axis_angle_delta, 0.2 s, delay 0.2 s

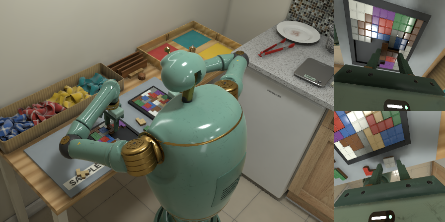R 350 -271 47, -1 0 -100, -9 -100 0, 40. L 465 47 53, -1 0 -100, 100 -1 -1, 47. Base. Camera -439 812 1215, 46 -59 -67, -73 -67 9

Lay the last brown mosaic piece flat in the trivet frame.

right position: 0.0 0.0 0.0
left position: -0.1 0.2 -0.3; gripper: 4.4
base: 0.0 0.0 0.0
